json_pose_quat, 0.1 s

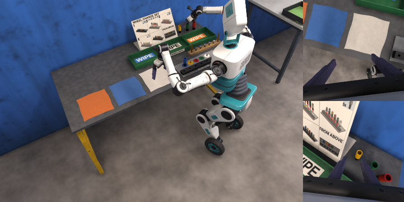R 710 -326 947, 64 1 -77, 5 -100 2, 52. L 414 410 1019, 21 0 -98, 0 -100 0, 128. Base. Camera -493 1416 2264, 47 -46 -76, -76 -64 -8
{"right": {"position": [0.710, -0.326, 0.947], "rotation": [0.001, 0.940, 0.024, 0.339], "gripper": 0.052}, "left": {"position": [0.414, 0.410, 1.019], "rotation": [0.000, 0.995, 0.001, 0.104], "gripper": 0.128}, "base": [0.000, 0.000, 0.000]}

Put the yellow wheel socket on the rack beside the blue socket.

{"right": {"position": [0.733, -0.337, 0.937], "rotation": [0.020, 0.929, -0.034, 0.368]}}
